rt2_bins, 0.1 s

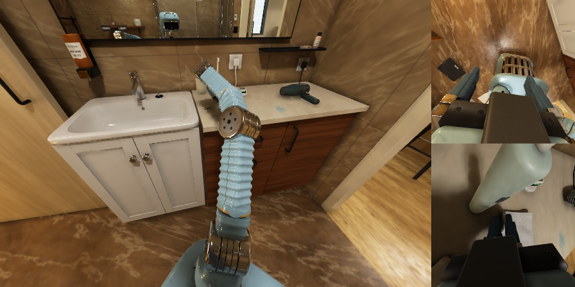R 381 -766 871, -7 -71 -70, -63 -51 58, 12. L 425 202 892, 0 0 -100, 0 -100 0, 94. Camera 17 -75 1171, 41 -66 -63, -85 -52 0

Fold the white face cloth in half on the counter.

0 128 131 131 129 127 128 221 128 128 128 128 128 128 0
